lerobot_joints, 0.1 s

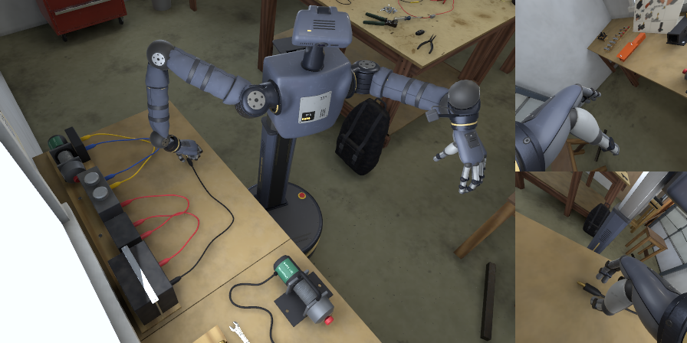R joints 47 132 -125 116 -48 51 24, -55 -449 42, -7 -1 -100, -11 99 0, 36, tips 15 21 124, 23 73 125, 7 72 125, -10 40 66, -21 39 60. L joints 99 32 -55 88 65 -107 45, 586 170 461, 0 0 -100, -100 0 0, 96, tips 15 12 123, 21 -106 124, 4 -106 125, -13 -107 122, -28 -104 102. Torso joints 755. Base. Camera 962 -593 1248, -56 26 -79, 36 93 5
{"right_j1.pos": 47.2, "right_j2.pos": 131.9, "right_j3.pos": -124.9, "right_j4.pos": 116.2, "right_j5.pos": -48.3, "right_j6.pos": 51.4, "right_j7.pos": 23.9, "right_grip.pos": 38, "right_thumb_x.pos": 14.6, "right_thumb_y.pos": 21.1, "right_thumb_z.pos": 124.3, "right_index_x.pos": 23.4, "right_index_y.pos": 72.5, "right_index_z.pos": 125.4, "right_middle_x.pos": 6.6, "right_middle_y.pos": 71.8, "right_middle_z.pos": 125.2, "right_ring_x.pos": -10.0, "right_ring_y.pos": 40.4, "right_ring_z.pos": 66.1, "right_little_x.pos": -21.1, "right_little_y.pos": 38.7, "right_little_z.pos": 59.6, "left_j1.pos": 99.4, "left_j2.pos": 31.6, "left_j3.pos": -54.8, "left_j4.pos": 87.9, "left_j5.pos": 64.9, "left_j6.pos": -107.3, "left_j7.pos": 45.1, "left_grip.pos": 100, "left_thumb_x.pos": 15.0, "left_thumb_y.pos": 12.0, "left_thumb_z.pos": 123.1, "left_index_x.pos": 21.1, "left_index_y.pos": -105.6, "left_index_z.pos": 124.2, "left_middle_x.pos": 4.0, "left_middle_y.pos": -106.2, "left_middle_z.pos": 125.3, "left_ring_x.pos": -12.6, "left_ring_y.pos": -106.9, "left_ring_z.pos": 121.5, "left_little_x.pos": -28.2, "left_little_y.pos": -104.4, "left_little_z.pos": 102.2, "t1.pos": 755.1, "forward.pos": 0.0, "left.pos": 0.0, "turn_left.pos": 0.0}

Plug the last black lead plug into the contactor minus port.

{"right_j1.pos": 47.4, "right_j2.pos": 131.5, "right_j3.pos": -125.2, "right_j4.pos": 116.0, "right_j5.pos": -48.3, "right_j6.pos": 51.1, "right_j7.pos": 23.9, "right_grip.pos": 38, "right_thumb_x.pos": 14.2, "right_thumb_y.pos": 20.9, "right_thumb_z.pos": 124.0, "right_index_x.pos": 23.5, "right_index_y.pos": 72.8, "right_index_z.pos": 125.5, "right_middle_x.pos": 6.5, "right_middle_y.pos": 72.3, "right_middle_z.pos": 125.3, "right_ring_x.pos": -10.0, "right_ring_y.pos": 40.4, "right_ring_z.pos": 66.2, "right_little_x.pos": -21.0, "right_little_y.pos": 38.7, "right_little_z.pos": 59.6, "left_j1.pos": 99.4, "left_j2.pos": 31.6, "left_j3.pos": -54.8, "left_j4.pos": 87.9, "left_j5.pos": 64.9, "left_j6.pos": -107.3, "left_j7.pos": 45.2, "left_grip.pos": 100, "left_thumb_x.pos": 15.0, "left_thumb_y.pos": 12.0, "left_thumb_z.pos": 123.1, "left_index_x.pos": 21.1, "left_index_y.pos": -105.6, "left_index_z.pos": 124.2, "left_middle_x.pos": 4.0, "left_middle_y.pos": -106.2, "left_middle_z.pos": 125.3, "left_ring_x.pos": -12.6, "left_ring_y.pos": -106.9, "left_ring_z.pos": 121.5, "left_little_x.pos": -28.2, "left_little_y.pos": -104.4, "left_little_z.pos": 102.2, "t1.pos": 755.1, "forward.pos": 0.0, "left.pos": 0.0, "turn_left.pos": 0.0}
